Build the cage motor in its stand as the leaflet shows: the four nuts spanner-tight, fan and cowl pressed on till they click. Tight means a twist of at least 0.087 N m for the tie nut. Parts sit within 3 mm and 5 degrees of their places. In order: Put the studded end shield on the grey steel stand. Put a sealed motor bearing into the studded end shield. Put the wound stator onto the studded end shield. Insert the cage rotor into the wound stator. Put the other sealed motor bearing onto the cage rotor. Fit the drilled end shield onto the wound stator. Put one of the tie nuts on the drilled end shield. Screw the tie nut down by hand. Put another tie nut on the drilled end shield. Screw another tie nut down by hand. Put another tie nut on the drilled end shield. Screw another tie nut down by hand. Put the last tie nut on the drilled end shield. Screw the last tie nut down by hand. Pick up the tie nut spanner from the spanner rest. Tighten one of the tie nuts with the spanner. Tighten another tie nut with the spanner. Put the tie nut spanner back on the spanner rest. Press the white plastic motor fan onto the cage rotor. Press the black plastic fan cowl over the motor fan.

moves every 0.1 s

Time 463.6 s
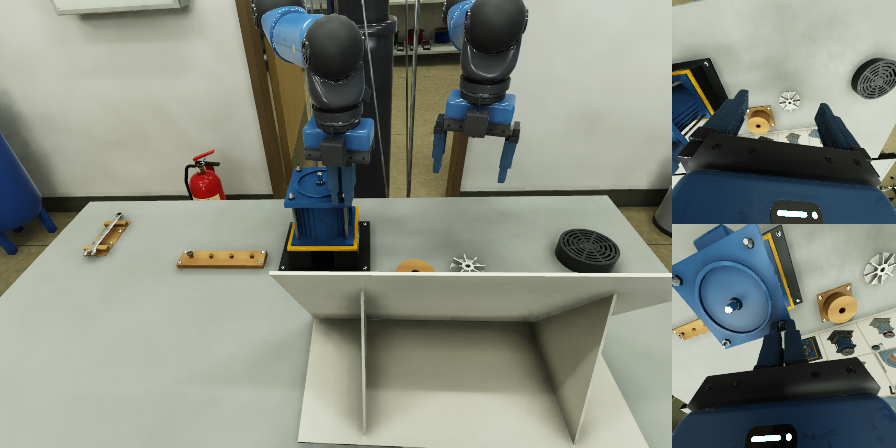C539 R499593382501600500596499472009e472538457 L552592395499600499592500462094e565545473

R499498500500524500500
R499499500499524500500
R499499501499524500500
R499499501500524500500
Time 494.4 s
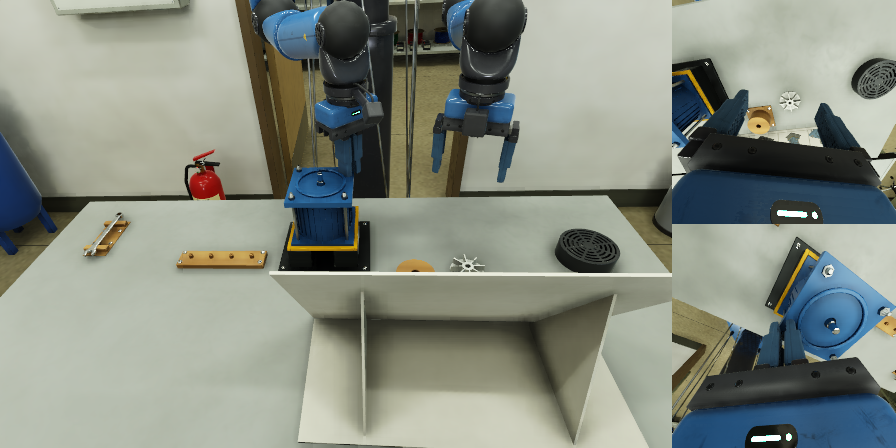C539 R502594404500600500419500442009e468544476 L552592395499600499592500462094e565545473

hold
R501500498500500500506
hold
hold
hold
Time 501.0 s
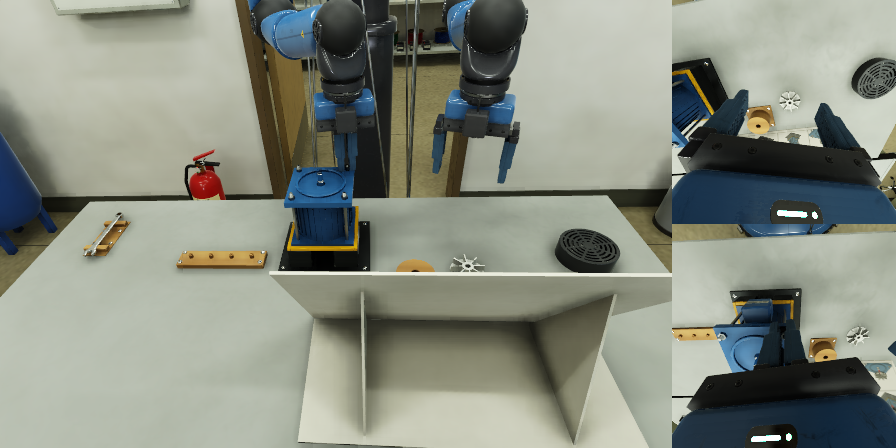C539 R501593408500600500600500504009e466545479 L552592395499600499592500462094e565545473

R502498501500524500500
R502498501500524500500
R503498500500523500500
R503498500500523500500
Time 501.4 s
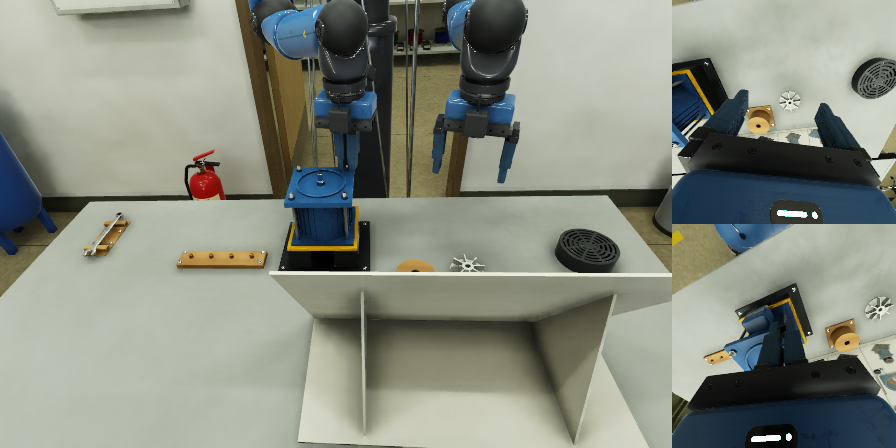C539 R502593408500600500596500472009e467545479 L552592395499600499592500462094e565545473

R502498500500524499500
R502498499500524499500
R502498499500524500500
R502498499500523500500
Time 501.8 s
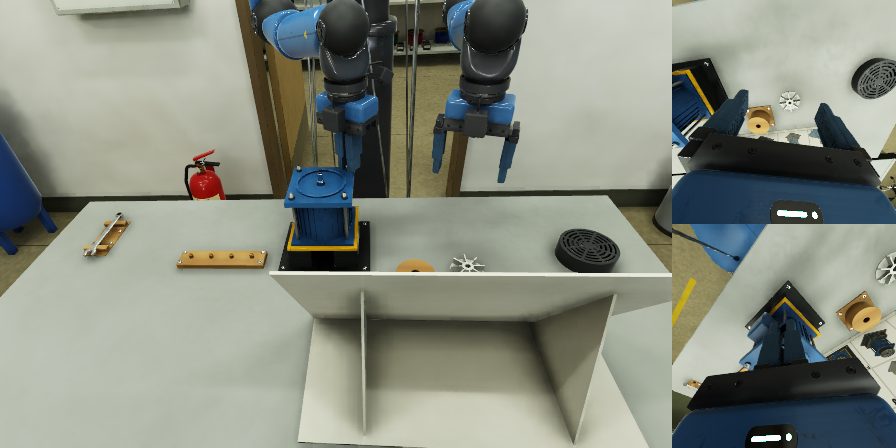C539 R502593407500600500576500436009e467545478 L552592395499600499592500462094e565545473

R502498499499523500500
R502499499499524500500
R502499499500524500500
R502499499500523500500
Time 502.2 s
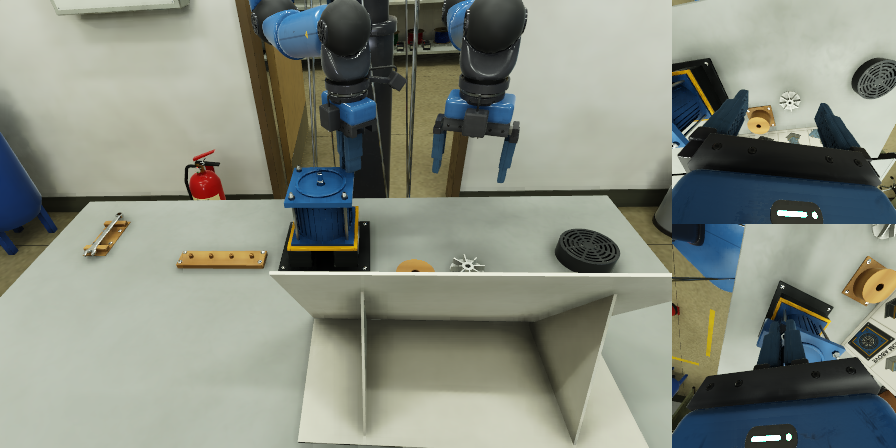C539 R503593407500600500548500412009e467545478 L552592395499600499592500462094e565545473

R502499499500523500500
R502499499500524500500
R502499498500524499500
R502499498500524499500
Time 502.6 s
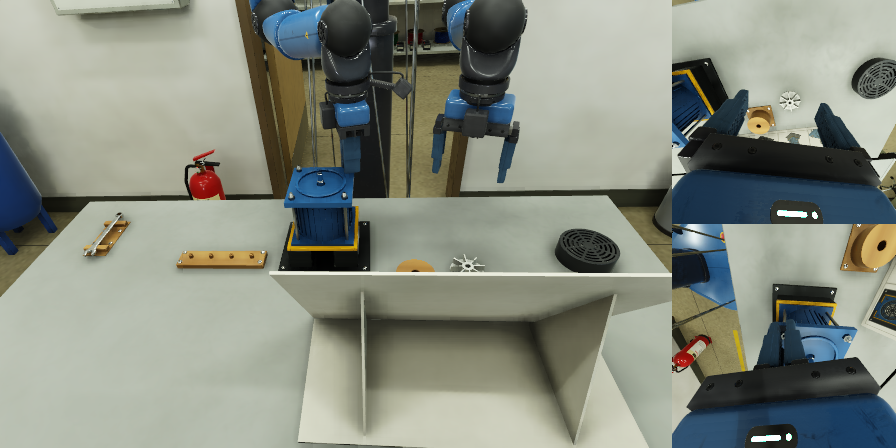C539 R503593406500600500518500402009e468545477 L552592395499600499592500462094e565545473

R502499497499524500500
R502499497499523500500
R501499497500523500500
R501499497500524500500
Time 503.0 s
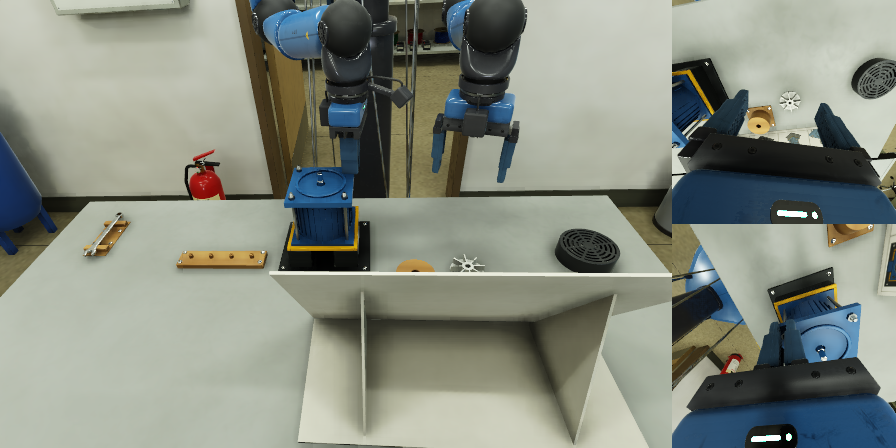C539 R503593405500600500482500402009e468545476 L552592395499600499592500462094e565545473

R501499497499524500500
R501499497499524500500
R501499497499524499500
R501499497499524499500
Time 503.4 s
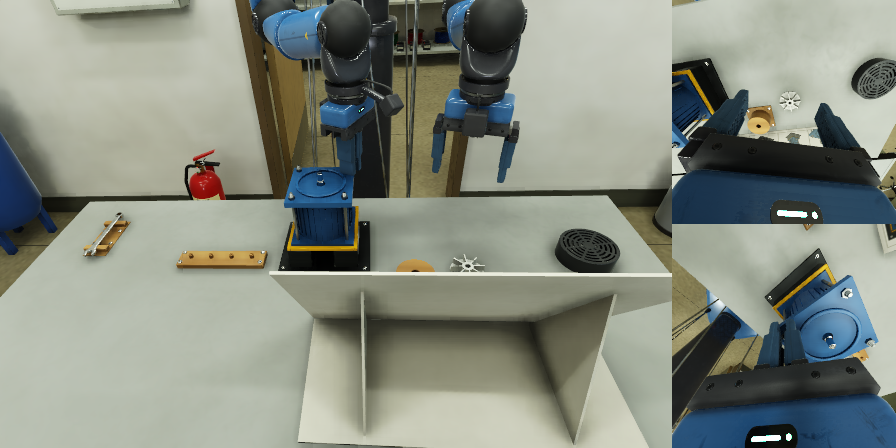C539 R502593405500600500443499418009e468545476 L552592395499600499592500462094e565545473

R500499497500523500500
R500499497500522500500
R500499497499519500500
R500499497499514500500
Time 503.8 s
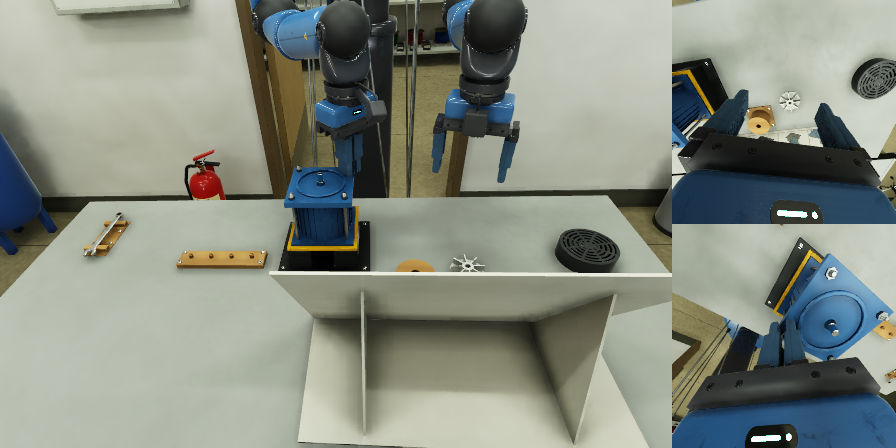C539 R502593404499600500422499437009e468544476 L552592395499600499592500462094e565545473

R500499498
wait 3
R501499498499500500506
hold
hold
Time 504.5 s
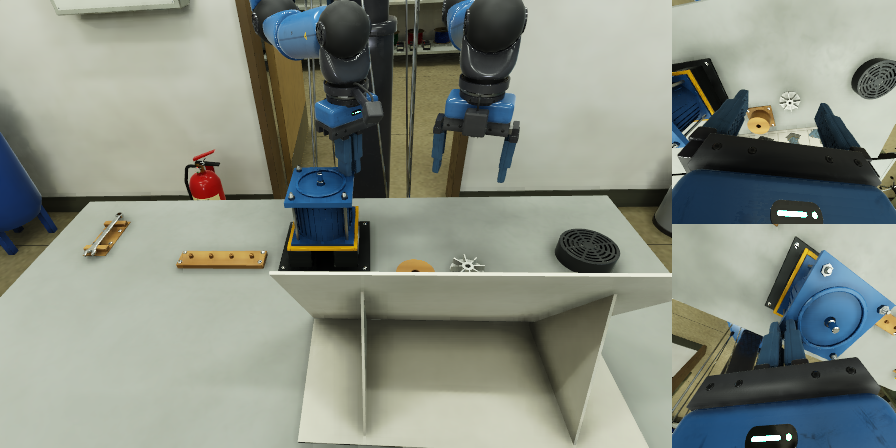C539 R502593404499600500418499443009e468544476 L552592395499600499592500462094e565545473

hold
hold
hold
R499499501
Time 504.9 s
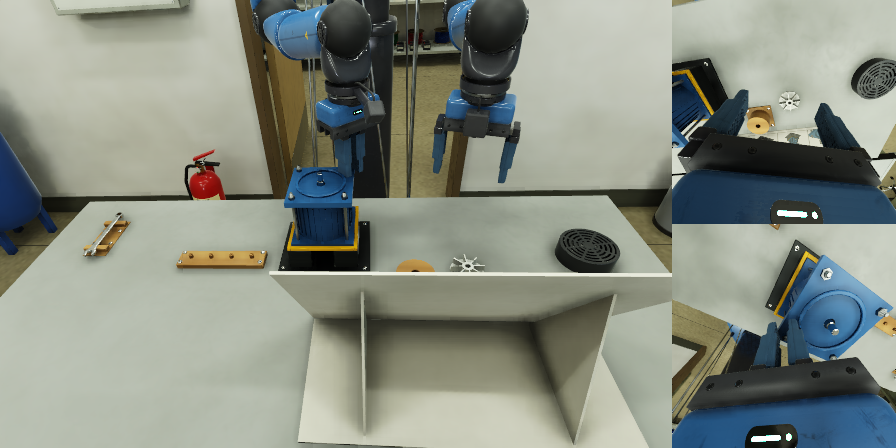C539 R502593403499600499418499442015e468544475 L552592395499600499592500462094e565545473

R499497502
R499495502500499500500
R500495501500497500500
R500496500500494500500
